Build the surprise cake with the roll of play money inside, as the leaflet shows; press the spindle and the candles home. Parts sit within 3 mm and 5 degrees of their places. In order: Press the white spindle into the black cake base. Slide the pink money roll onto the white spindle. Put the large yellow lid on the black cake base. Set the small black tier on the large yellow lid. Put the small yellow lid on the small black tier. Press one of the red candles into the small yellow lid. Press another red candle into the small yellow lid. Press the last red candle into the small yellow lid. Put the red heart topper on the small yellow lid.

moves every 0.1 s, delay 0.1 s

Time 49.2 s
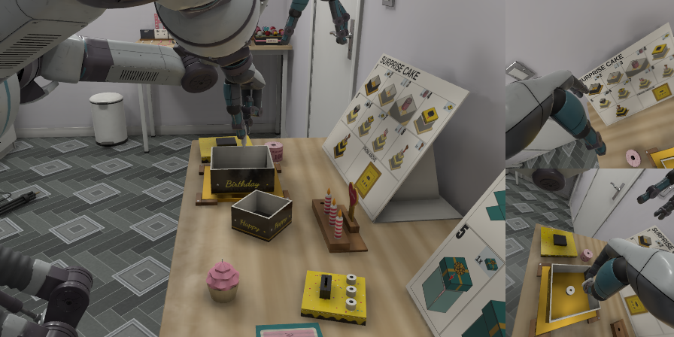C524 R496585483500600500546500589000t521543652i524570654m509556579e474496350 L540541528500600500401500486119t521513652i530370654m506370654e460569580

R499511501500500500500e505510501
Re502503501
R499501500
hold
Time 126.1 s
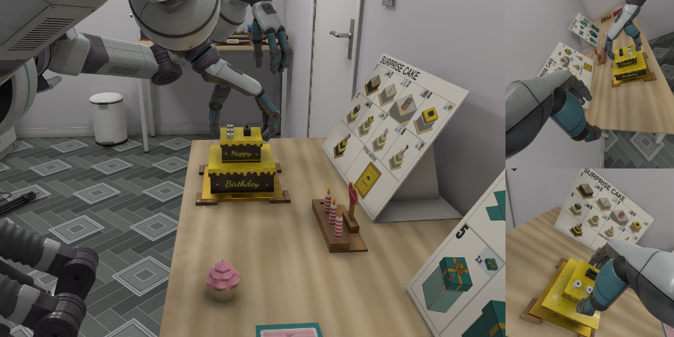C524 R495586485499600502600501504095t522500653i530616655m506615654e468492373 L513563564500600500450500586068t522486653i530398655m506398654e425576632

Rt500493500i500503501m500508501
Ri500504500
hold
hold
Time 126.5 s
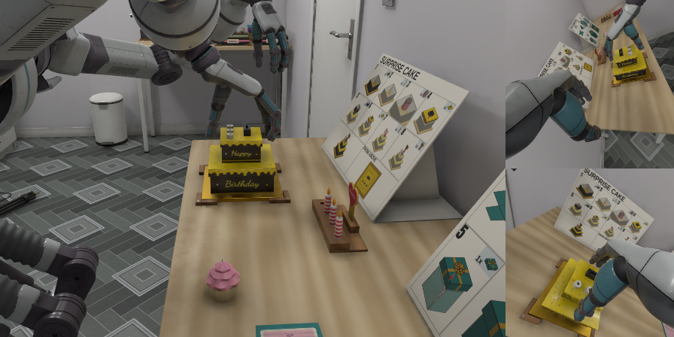C524 R495586485499600502600501504115t521490653i530625655m506627655e468492373 L513563564500600500450500586068t522486653i530398655m506398654e425576632

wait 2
R500497499
R500493499
R500486499
R500481499e493494495
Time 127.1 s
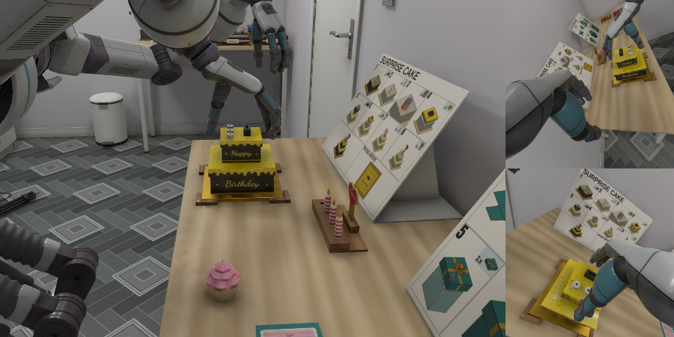C524 R495584484499600502600500504116t521490653i530626655m506627655e467492372 L513564564500600500450500586068t522486653i530398655m506398654e425576632

R502478497500498500500e490495491
R505479494499496500500e489498486
R509483488499492500500e485502478
R513488483499489500500e483508471
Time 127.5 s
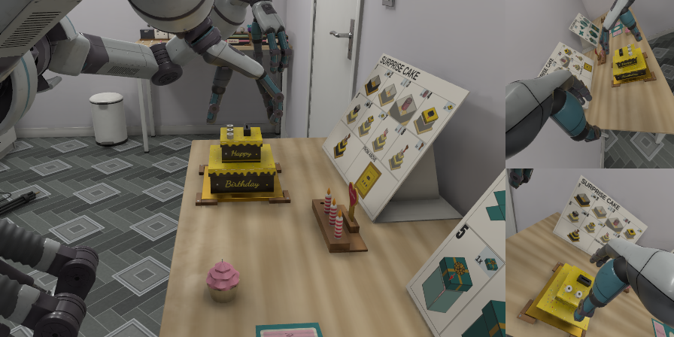C524 R496576483500600501600500508116t522490653i530626655m506627655e463490369 L513564564500600500450500586068t522486653i530398655m506398654e425576632

R514491482499488499500e484512471
R512494484500489499500
R509496489500492500500
R506497493500495500500
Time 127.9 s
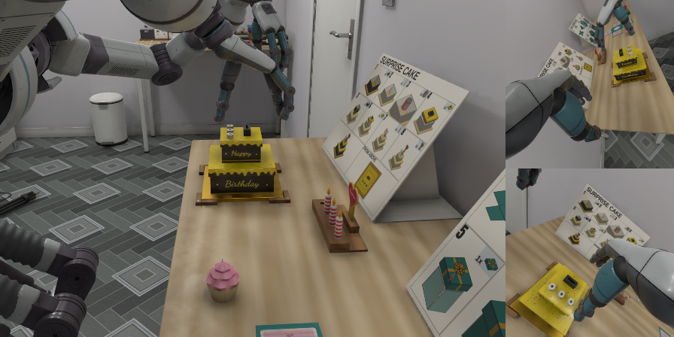C524 R502572476500600500597500525116t522490653i530626655m506627655e456494357 L513563563500600500450500587068t522486653i530398655m506398654e425577632

hold
hold
hold
Rm500498500
Rt500499500i498501500m500479497
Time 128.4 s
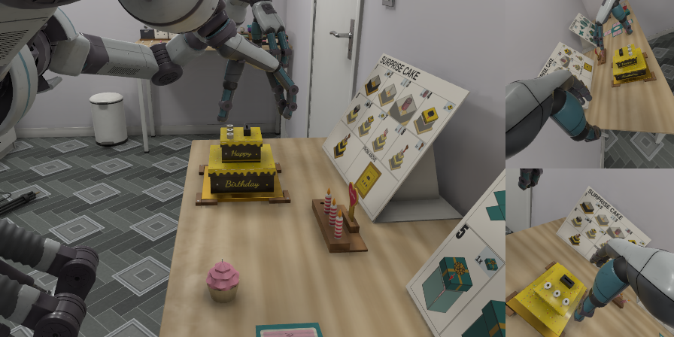C524 R503572474500600500596500527116t522490653i530626655m506627655e455495354 L513564564500600500450500586068t522486653i530398655m506398654e425577632

Rt500498500i495503499m500448481
Rt500497499i493503498m502436453
Ri494502499m503457447
Rm502483463
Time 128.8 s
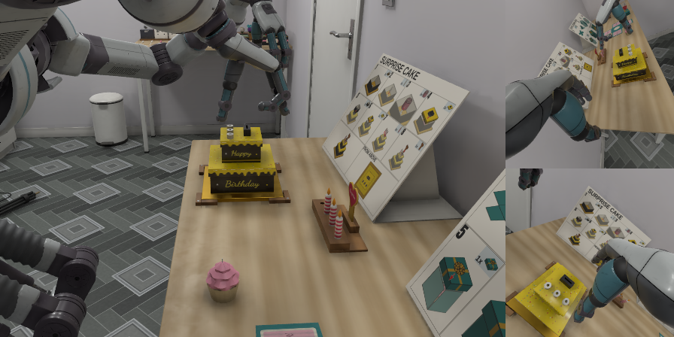C524 R503572474500600500596500527085t521487652i523627654m508558609e455495354 L513563564500600500450500586068t522486653i530398655m506398654e425577632

Rm501496485
Rm500499494
hold
Rm500500499
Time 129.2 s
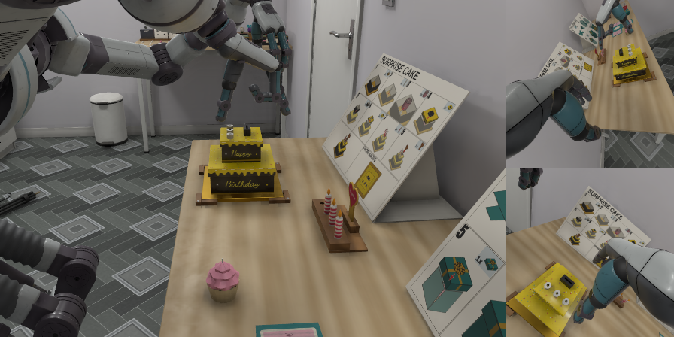C524 R503572474500600500596500527085t521486652i522629653m508555593e455495354 L513563564500600500450500586068t522486653i530398655m506398654e425577632

hold
Rt500506502i500493502
R502500498500499500500t500509502i500489502
R504501497500498500500t500512501i500487501
R507502493500496500500t500511500i500489500
R511503490500494500500t500509500i500490500
